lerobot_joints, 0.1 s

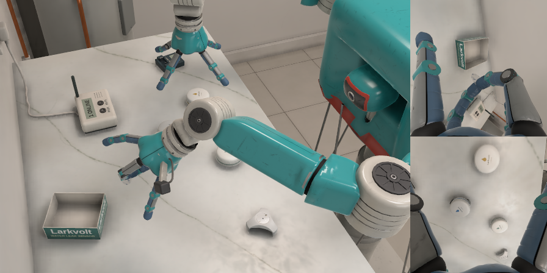R joints 90 57 -64 97 101 -101 -60, 469 -213 156, -1 0 -100, -51 86 0, 126, tips 0 -105 99, 104 0 101, 0 104 100, -104 0 100. L joints 90 33 -68 71 -119 59 88, 688 58 159, 69 -25 -68, 69 50 51, 0, tips 0 4 110, 83 0 119, 0 -4 110, -75 0 122. Torso joints 433. Camera 741 640 811, -24 -67 -70, -94 34 0
{"right_j1.pos": 89.5, "right_j2.pos": 56.6, "right_j3.pos": -63.8, "right_j4.pos": 96.8, "right_j5.pos": 100.9, "right_j6.pos": -100.6, "right_j7.pos": -59.8, "right_grip.pos": 100, "right_thumb_x.pos": 0.0, "right_thumb_y.pos": -104.7, "right_thumb_z.pos": 99.2, "right_index_x.pos": 103.8, "right_index_y.pos": 0.0, "right_index_z.pos": 100.5, "right_middle_x.pos": 0.0, "right_middle_y.pos": 103.9, "right_middle_z.pos": 100.4, "right_ring_x.pos": -103.8, "right_ring_y.pos": 0.0, "right_ring_z.pos": 100.5, "left_j1.pos": 89.8, "left_j2.pos": 33.1, "left_j3.pos": -68.1, "left_j4.pos": 70.6, "left_j5.pos": -119.0, "left_j6.pos": 58.6, "left_j7.pos": 88.3, "left_grip.pos": 0, "left_thumb_x.pos": 0.0, "left_thumb_y.pos": 4.4, "left_thumb_z.pos": 110.1, "left_index_x.pos": 82.8, "left_index_y.pos": 0.0, "left_index_z.pos": 118.9, "left_middle_x.pos": 0.0, "left_middle_y.pos": -3.9, "left_middle_z.pos": 109.8, "left_ring_x.pos": -75.1, "left_ring_y.pos": 0.0, "left_ring_z.pos": 121.7, "t1.pos": 432.6}

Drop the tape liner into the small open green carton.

{"right_j1.pos": 89.6, "right_j2.pos": 56.6, "right_j3.pos": -63.8, "right_j4.pos": 96.7, "right_j5.pos": 100.9, "right_j6.pos": -100.6, "right_j7.pos": -59.8, "right_grip.pos": 100, "right_thumb_x.pos": 0.0, "right_thumb_y.pos": -104.6, "right_thumb_z.pos": 99.8, "right_index_x.pos": 104.9, "right_index_y.pos": 0.0, "right_index_z.pos": 99.6, "right_middle_x.pos": 0.0, "right_middle_y.pos": 105.1, "right_middle_z.pos": 99.1, "right_ring_x.pos": -104.9, "right_ring_y.pos": 0.0, "right_ring_z.pos": 99.6, "left_j1.pos": 89.0, "left_j2.pos": 27.2, "left_j3.pos": -70.3, "left_j4.pos": 61.5, "left_j5.pos": -125.8, "left_j6.pos": 48.9, "left_j7.pos": 83.5, "left_grip.pos": 0, "left_thumb_x.pos": 0.0, "left_thumb_y.pos": -3.4, "left_thumb_z.pos": 104.3, "left_index_x.pos": 84.5, "left_index_y.pos": 0.0, "left_index_z.pos": 117.7, "left_middle_x.pos": 0.0, "left_middle_y.pos": 10.5, "left_middle_z.pos": 96.2, "left_ring_x.pos": -74.7, "left_ring_y.pos": 0.0, "left_ring_z.pos": 121.8, "t1.pos": 432.6}
